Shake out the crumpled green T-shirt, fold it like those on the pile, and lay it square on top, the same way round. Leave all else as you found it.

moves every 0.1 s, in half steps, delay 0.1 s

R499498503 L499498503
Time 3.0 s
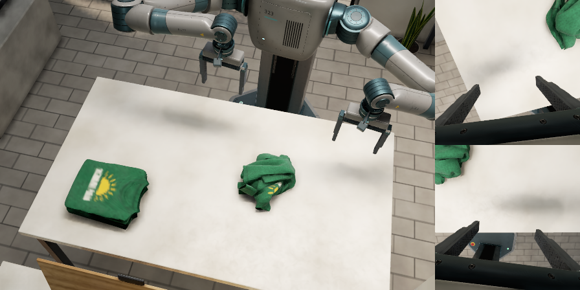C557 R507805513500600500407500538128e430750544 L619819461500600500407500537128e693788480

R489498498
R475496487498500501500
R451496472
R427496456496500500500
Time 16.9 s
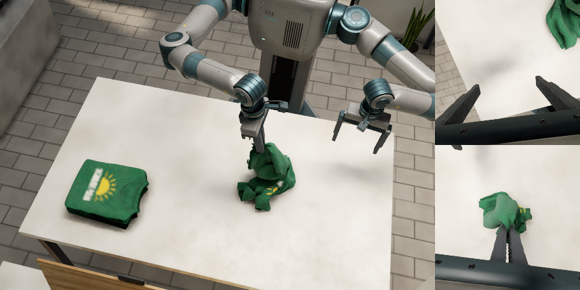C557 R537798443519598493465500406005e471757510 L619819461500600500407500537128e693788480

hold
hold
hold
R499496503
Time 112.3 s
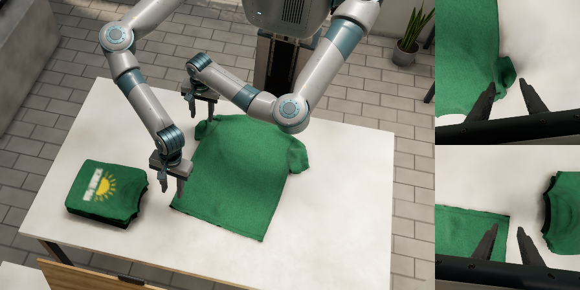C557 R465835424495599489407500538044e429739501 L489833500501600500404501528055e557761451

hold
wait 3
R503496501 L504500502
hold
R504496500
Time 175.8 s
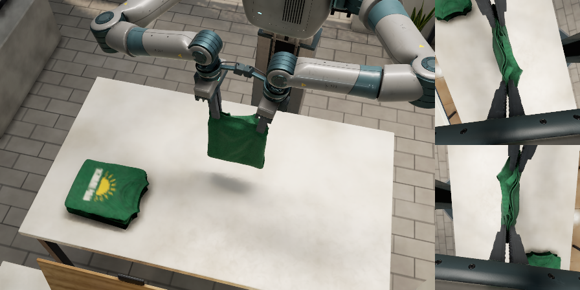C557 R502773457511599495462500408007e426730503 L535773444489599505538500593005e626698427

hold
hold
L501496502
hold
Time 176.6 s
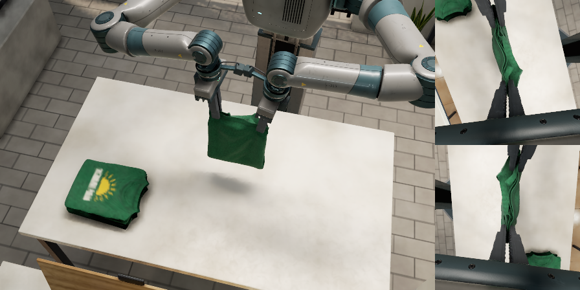C557 R502773457511599495462500408007e426730503 L535772444489599505538500593005e625698427

hold
B501499500
B504494502
B509485504
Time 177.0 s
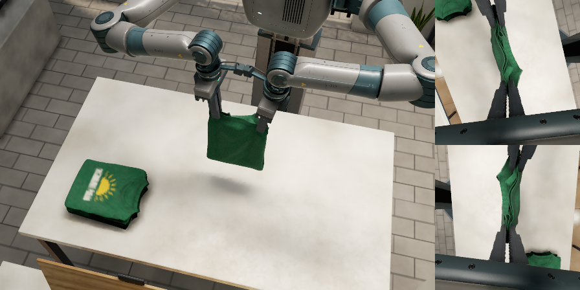C557 R502773457511599495462500408007e426730503 L535772444489599505538500593005e625698426

B514474506
B520464508
R489500502 B525456511
B529450512
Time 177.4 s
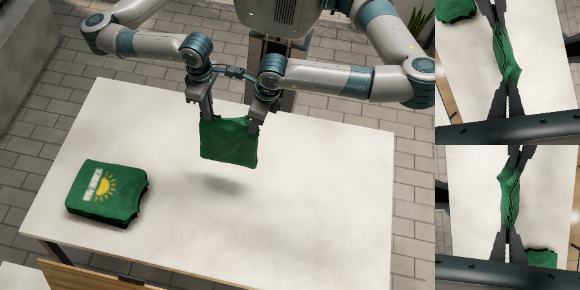C557 R494772454511599496464500407007e415730499 L526772442488599505536500593005e616698426

B531446513
B533445514
L502498503 B533445514
B531446513
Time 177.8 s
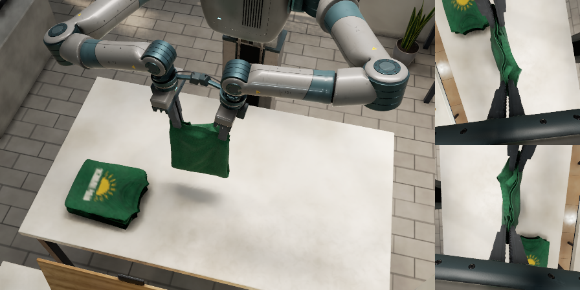C557 R471773448511599496467500406007e392730489 L504773437489599504532500595005e596698424

B529449512
B526455511
B521463509
B516472507
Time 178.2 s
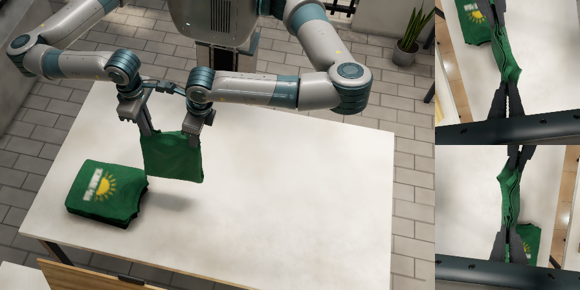C557 R450773440512599496471500404007e370730479 L483773431489599504529500596005e576698422

B511482505
B505492502
hold
hold
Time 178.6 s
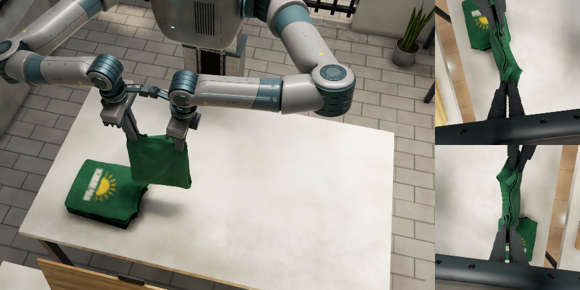C557 R442773437512599497472500404007e362730474 L475773428489599504527499596005e569698421

hold
hold
hold
hold
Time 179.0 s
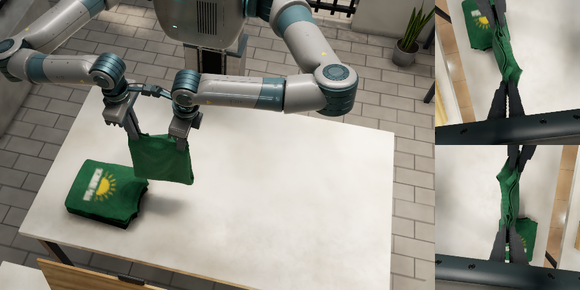C557 R443772438511599497472500404007e362730475 L476772429488599504528500596005e568698420

hold
hold
hold
hold
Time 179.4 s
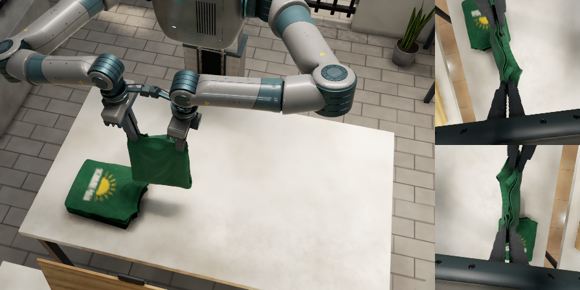C557 R443773437511599497472500404007e362730475 L476773428488599504528500596005e568698420

hold
hold
hold
hold
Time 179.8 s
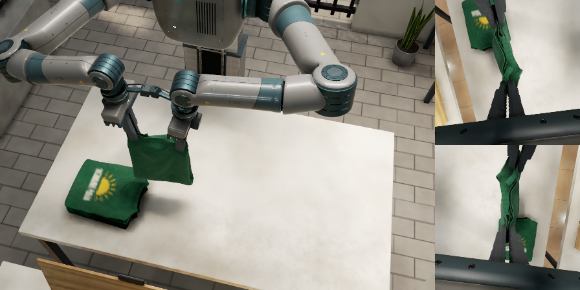C557 R443773437511599497472500404007e362730475 L476773428488599504528500596005e568698420

hold
hold
hold
hold
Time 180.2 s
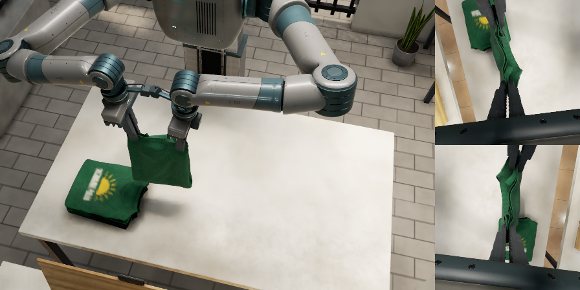C557 R443773437511599497472500404007e362730475 L476773428488599504528500596005e568698420

hold
hold
R499498503 L499498503
R491498501500494500500 L494498509500494500500
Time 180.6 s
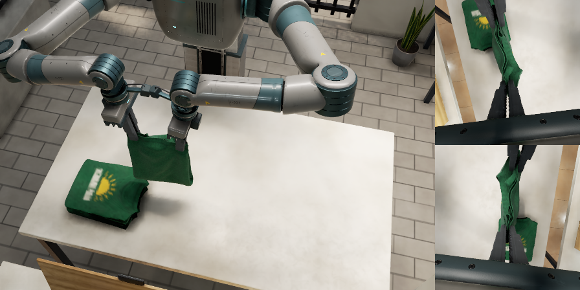C557 R443773437511599497472500404007e362730475 L476773428488599504528500596005e568698420

R483498499500488500500 L485500514500488500500
R468498494500480500500e477484517 L472498520500480500500
R457498492500474500500e470476524 L461498525500474500500
R448496488498470501500e467472526 L451496527500470500500
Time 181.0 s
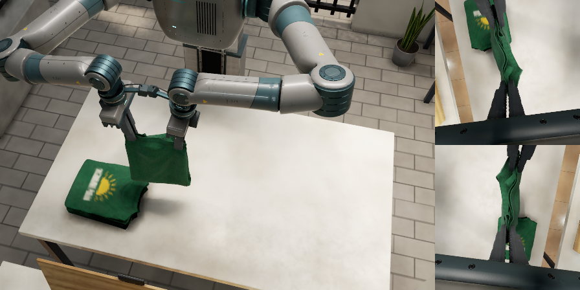C557 R440773437512599498478500403007e360730476 L474773430488599503522499598005e566698420

R448496488497466499500 L446496527500468500500
R445498488498466501500 L446498527500466500500
R448494488500466500500 L445498525498466501500e436482496
R448496488500468500500 L445498525498466501500
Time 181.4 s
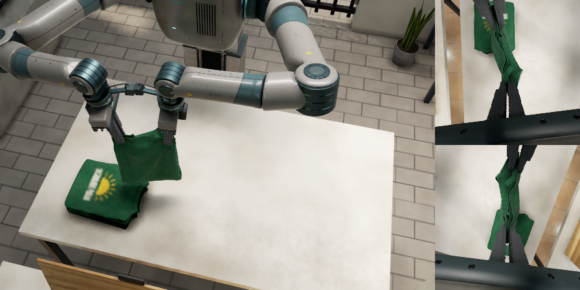C557 R432772435512599499496500400007e355726480 L466772434488599501504499600005e557696419

R449498487500468500500 L445498525500466500500
R450500489498466501500 L443498526500466500500
R450498489498466501500 L442498525500466500500
R450498489498466501500 L441498523498468501500
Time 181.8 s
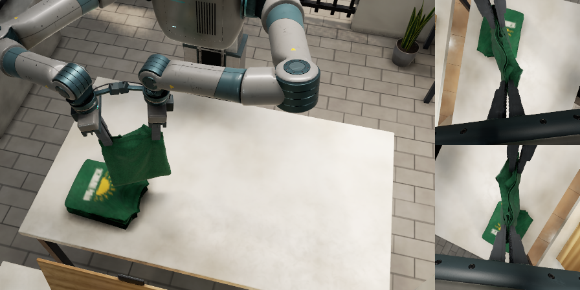C557 R423772432512599502515500401007e351726484 L456772438489599498484500599005e545693419

R450498489498468501500 L441498523498468501500
R449498490498468501500 L439498524501468502500
R449498487500466500500 L438496525501466502500
R449500487500466500500 L435496524501466502500
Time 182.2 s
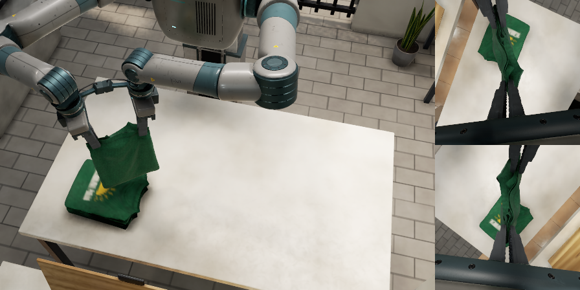C557 R414772430511599503534499406007e349726487 L446772442489599496466500594005e533691421

R448500485500466500500e490488511 L432498524498466501500e419490518
R447502486498468501500e489476512 L430500523498466501500e414494521
R444500483498468501500e492476510 L424502522498466501500e413494524
R444500483498466501500e494486506 L423502520500468500500e414500526
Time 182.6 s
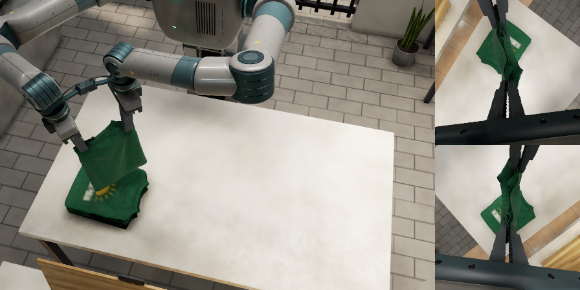C557 R405773428511599506551499414007e347724490 L434772446490599494448500586005e520689424

R445500480498466501500 L424500518501468502500
R449500483499466503500 L424500515499468503500
R453500482499468503500 L426500514499466503500
R459498483499468503500 L428502513498466501500
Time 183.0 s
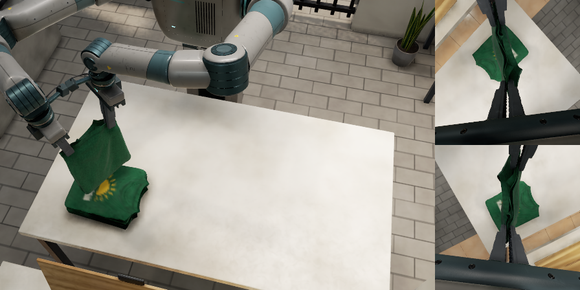C557 R395773425510599507567499426007e345723491 L421773449492599493433500574005e506689428

R464500485500466500500 L432502512498466501500
R469502484499466503500 L435504510499468503500
R473506484500466504500e510486486 L439504508500468504500
R476508484502468506500e511476484 L441508504503470508500
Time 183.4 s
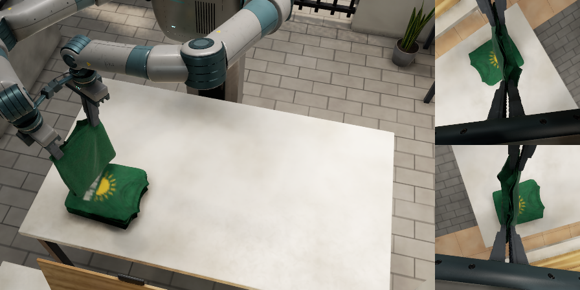C557 R388774422508599509580499440007e346722491 L409774451493599491420500560005e494690434

R478510483503468508500e516474480 L441512504503470508500
R480514484503468508500 L443518500504470510500
R480518484503468508500 L444520502503470508500e457520525
R481518486503468508500 L448522497501470509500e460522523
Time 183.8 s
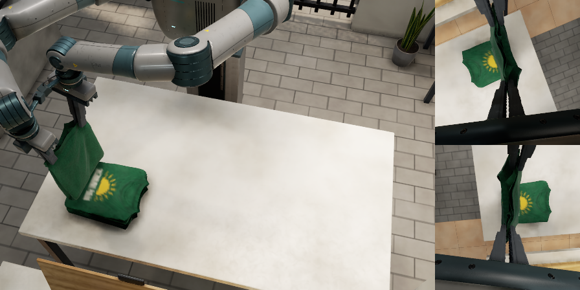C557 R384776419502599512590504456007e348719488 L399776451492599491411496545005e486693438

R484520486503468508500 L452522495501470509500
R489516490503472508500 L460518497503474508500
R495512492502478506500 L472512497502480506500
R500506496 L486506500500488504500
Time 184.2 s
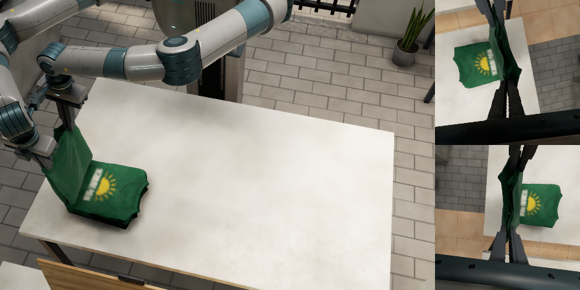C557 R380780417496599514596508473007e350719486 L390780450489599491405492529005e480697442

R502502499499494503500
L499500503
hold
hold
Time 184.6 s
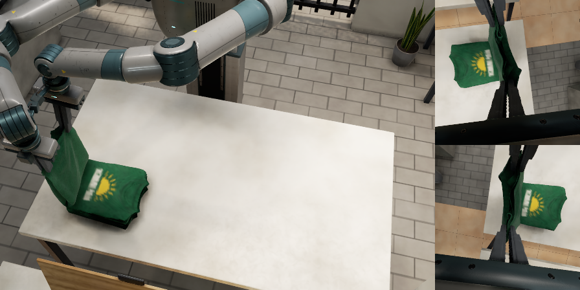C557 R380781416493599513597510478007e351720485 L388781450488599491403490524005e479698443

hold
hold
hold
R504496502 L506496501
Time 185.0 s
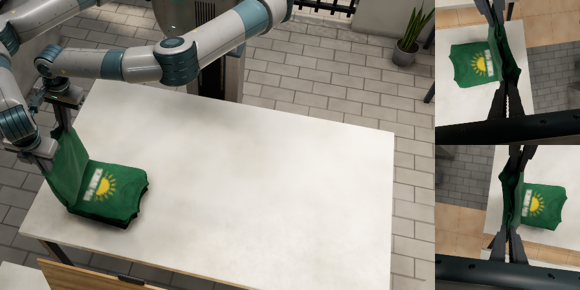C557 R380781416493599513597510478007e351720485 L387781450488599491403490524005e479698443

hold
L506496501
R504496502
hold
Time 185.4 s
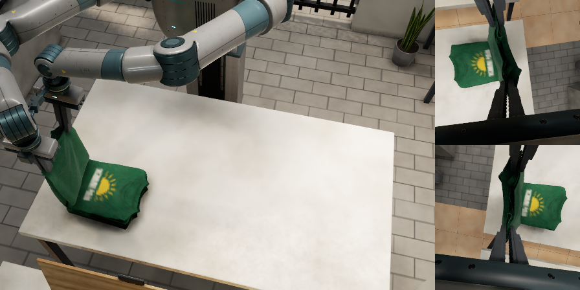C557 R380781416493599513597510478007e351720485 L388781450488599491403490524005e479698442

hold
hold
hold
hold
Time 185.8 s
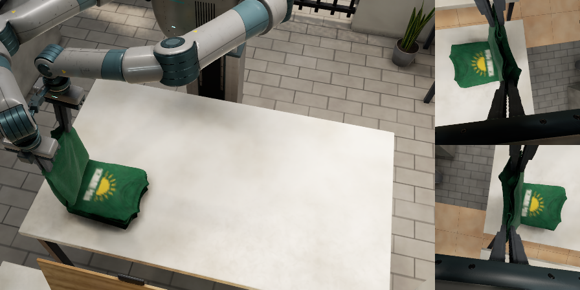C557 R380781416493599513597510478007e351720485 L388781450488599491403490524005e479698442

hold
R497504502 L498504504
R490512504 L489512505501500502500
R484528505502498503500 L484528508500500504500
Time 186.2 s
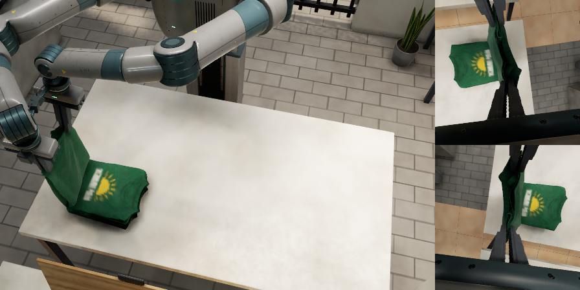C557 R380781416493599513597510478007e351720485 L387781450488599491403490524005e479698442

R485540507502498506500 L486540509503500508500
R500546504503498512500 L504544502503500512500
R521544499502498515500 L523542492502502515500
R540538496502498518500 L540536489503502517500e558518454
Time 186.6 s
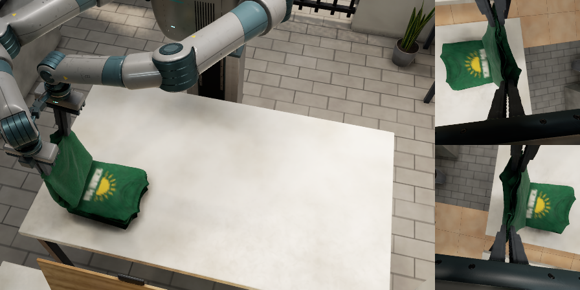C557 R378788417489598515597514479007e351723485 L385788451483598492404486524005e478702442

R551532494502498518506 L549534488503502517500e563516453
R551532494503498517500 L549534491503502517500
R545534493503498517500 L543536494503502517500
R542536492503498517500 L542538495505502516500
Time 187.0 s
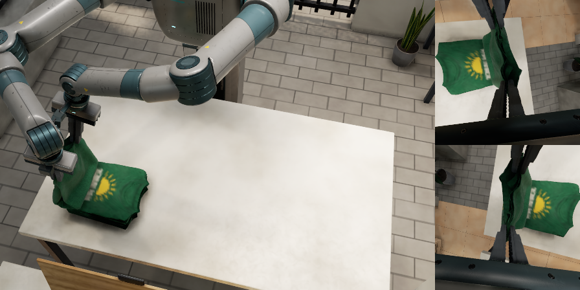C557 R385794415479596516595524481007e356725479 L393794448474596494406476525005e488705434

R544536491503498517500e553502457 L543538494505502516500
R546536490503496517500e558494454 L545538493506502517500
R546534490503498517500e563498453 L546538494505502518500
R544534491503498517500e561510459 L546538494505502518500
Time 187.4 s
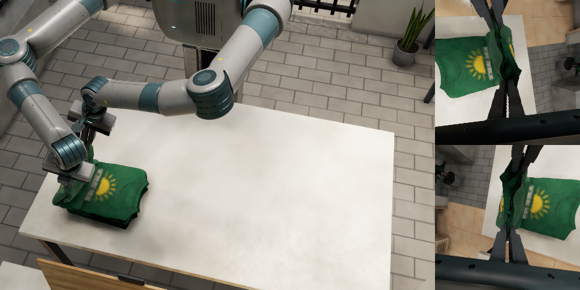C557 R392801413470594518593533483007e364726472 L399801447465594497409467525005e499710427

R542534492502498518500e563516460 L546538497503502517500
R542538495502498518500 L544538498503502517500
R544540496502498518500 L541536498503502517500
R544540496502496515500 L541534498503502517500
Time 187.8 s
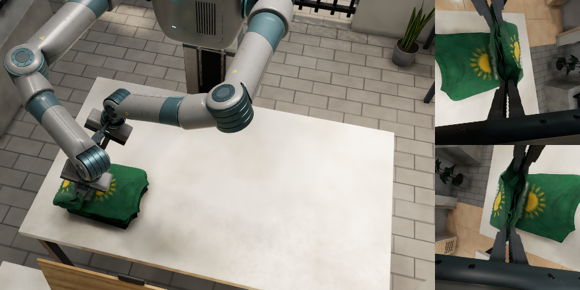C557 R399807412461590520589542484007e374728465 L406808446456590499413457525005e510716422

R545538493502496515500 L543534497505502516500e568544483
R543538494502498515500e574520467 L543534497502502515500
R542538495502498515500e578512467 L544536496502502515500
R541536493502498515500e583514467 L546538494502502515500
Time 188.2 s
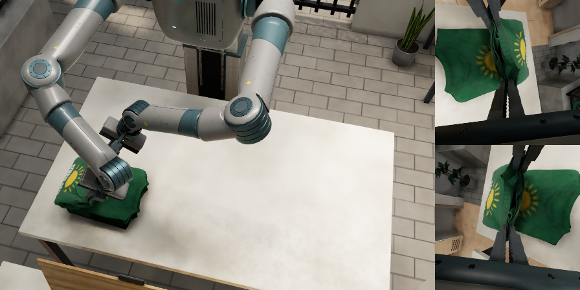C557 R406814410453586521585550486007e385732460 L413814444448585502418449525005e522723419

R541536493502498515500 L547538492503502517500
R543534494503498517500 L544536491503502517500
R544532496502498518500 L543534489503502517500
R546532494502496518500 L542532492503502517500
